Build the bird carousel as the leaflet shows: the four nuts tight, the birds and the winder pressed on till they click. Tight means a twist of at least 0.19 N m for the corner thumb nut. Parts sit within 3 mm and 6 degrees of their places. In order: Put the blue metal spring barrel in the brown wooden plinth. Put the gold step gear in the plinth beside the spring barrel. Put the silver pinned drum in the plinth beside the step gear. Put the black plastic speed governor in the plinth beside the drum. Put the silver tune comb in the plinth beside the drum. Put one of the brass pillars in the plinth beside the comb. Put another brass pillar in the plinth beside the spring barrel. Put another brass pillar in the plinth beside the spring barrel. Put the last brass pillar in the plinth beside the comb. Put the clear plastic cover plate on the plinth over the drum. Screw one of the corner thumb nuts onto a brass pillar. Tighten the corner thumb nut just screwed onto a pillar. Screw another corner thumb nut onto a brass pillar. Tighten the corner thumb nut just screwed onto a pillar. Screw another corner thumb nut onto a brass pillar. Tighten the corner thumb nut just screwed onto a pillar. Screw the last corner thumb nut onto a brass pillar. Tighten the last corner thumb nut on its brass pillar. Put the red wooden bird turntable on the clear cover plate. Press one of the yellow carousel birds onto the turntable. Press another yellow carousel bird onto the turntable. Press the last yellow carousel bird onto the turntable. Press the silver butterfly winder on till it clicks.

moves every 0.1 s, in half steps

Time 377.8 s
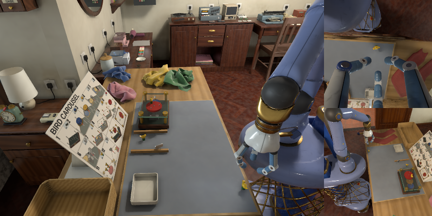C536 R560625339500600500459500409036t500473646i523513647m478513647e610519388

R514596514500466500500
R509592509498474500500m499500500
R505568505498486500500e471510468
R503542504500494500500
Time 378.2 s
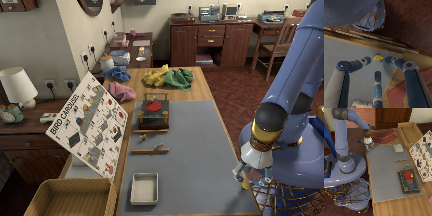C536 R562643341500600500474500403037t500473646i523513647m477513647e603521382

R500518502
hold
hold
hold
R500500500
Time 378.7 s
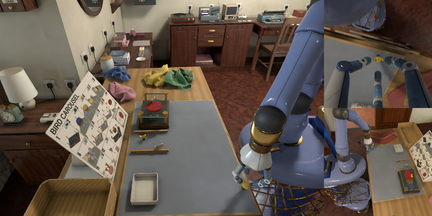C536 R562644341500600500474500403037t500473646i523513647m477513647e601521380

hold
hold
R500510500
R498522500
R498532498
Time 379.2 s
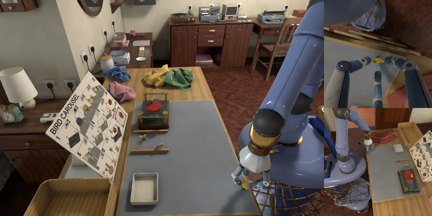C536 R562647341500600500474500403037t500473646i523513647m477513647e600522379

R500534498
R500526500
R500518500
hold
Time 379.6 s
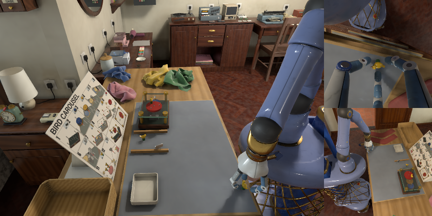C536 R562653341500600500474501403037t500473646i523513647m477513647e596524375

R500502500
hold
Rt500505500i495498500m505498500
hold
Rt500505500i495497500m505497500
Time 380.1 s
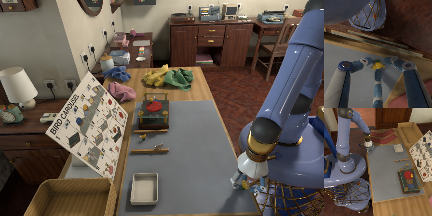C536 R562653341500600500474500403031t500477646i520512647m480512647e595524375

Rt500505500i495497500m505497500
Rt500505500i496497500m505497500
Rt500505500i495497500m505497500
Rt500505500i495497500m505497500
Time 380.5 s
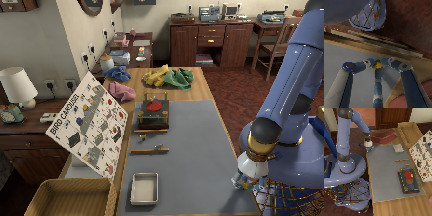C536 R562653341500600500474500403019t500483646i515509647m485509647e595524375

Rt500505500i495497500m505497500
Rt500503500i499499500m501499500
Rt500503498i495497497m505497497
Rt500506496i491495494m509494494
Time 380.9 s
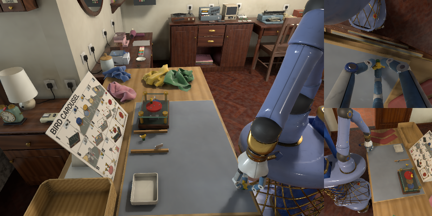C536 R562653341500600500474500403015t500485647i513508647m487508648e596524375

Rt500507496i489494494m511493494
Ri490495495
Rm510495494
hold
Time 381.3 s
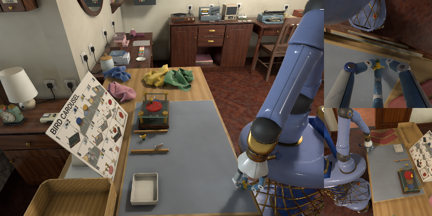C536 R562653341500600500474500403013t500485646i512507646m487507647e595524375

hold
R500488500
R502474500
R502466500
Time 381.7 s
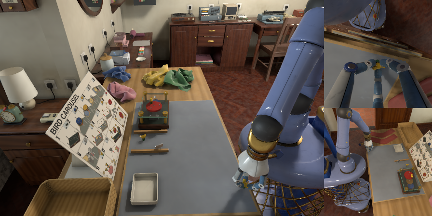C536 R562650341500600500474500403013t500485646i512507646m487507646e597523376

R500466498
R500478498
hold
hold
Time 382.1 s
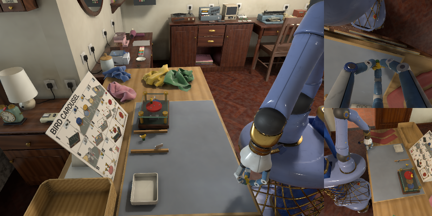C536 R562645341500600500474500403013t500485646i512507646m487507646e600522379

hold
R495484505500512500500
R490466512500526500500
R481462523500546502500
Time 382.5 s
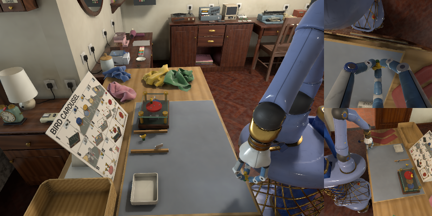C536 R561641343500600500462500408013t500485646i512507646m487507646e602521381

R473466533502564502500
R462468543502572500500
R455470550502570500500
R449472559502572502500
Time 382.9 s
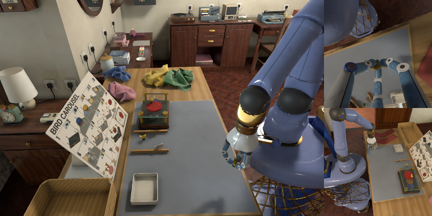C536 R552634352500600501420501440013t500485646i512507646m487507646e605520386

R442474566502572502500
R435476575502572502500
R432480580503572504500
R426482583503572504500i490496495m509494495
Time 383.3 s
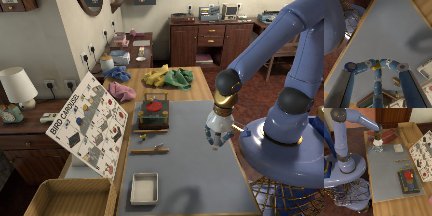C536 R538629369500600502400500491013t500485646i512507646m487507646e603520388

R424482585503570504500
R421486590503570504500
R423490589503570504500
R423494589503570504500
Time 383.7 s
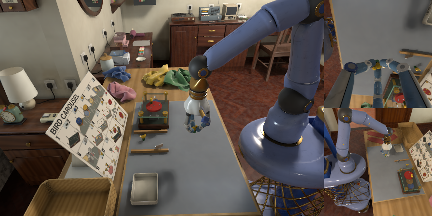C536 R521626389500600503410498543013t500485646i512507646m487507646e593522388

R421496590503570504500
R421496592503572506500
R421498592503572506500e430534493
R421500590503572506500
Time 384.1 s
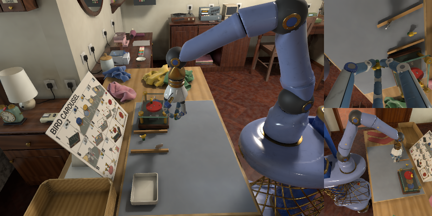C536 R504625409500600505445496584013t500485646i512507646m487507646e578528387

R422502583503570506500
R430502580503570506500
R437502573503570508500
R443502562501570508500
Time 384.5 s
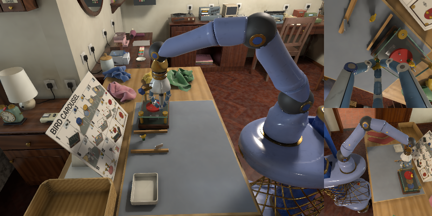C536 R490626426500600506496494600013t500485646i512507646m487507646e563539389

R448504555501572508500
R455508550501570508500
R462510541501564506500
R472516529501542504500
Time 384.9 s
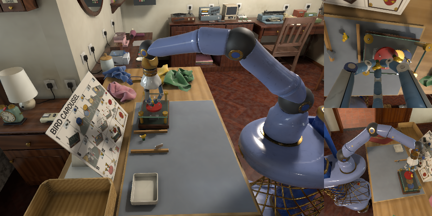C536 R480627436499600507545494589013t500485646i512507646m487507646e552549393

R482520517503516504500
R493514507502504502500
hold
R500502500500500502500
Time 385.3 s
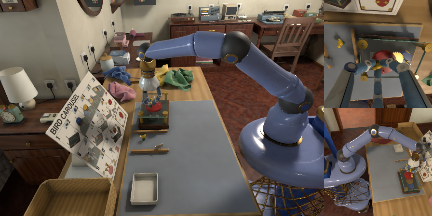C536 R479630437499600508548494587013t500485646i512507646m487507646e550552394

Rm509495496
hold
hold
R502500500500492500500
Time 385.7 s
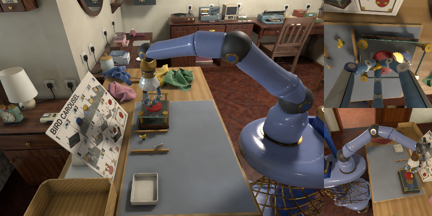C536 R479630437498600508548494588013t500486646i512507646m487507647e550552393

R502502498502486500500
R502508498
R500512498
R500510500
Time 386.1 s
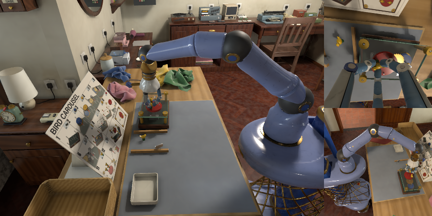C536 R479632437498600509543493590013t500486646i512507646m487507647e550551393

hold
hold
R500504500
R500508500
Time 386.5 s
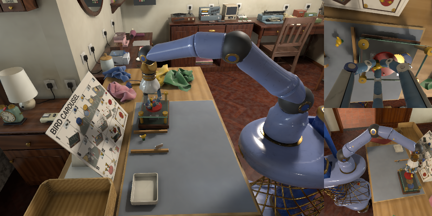C536 R479632437498600509543493590013t500486646i512507646m487507646e550551393

R500510500
R500510500
R500510500
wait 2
R500506500
R500500500
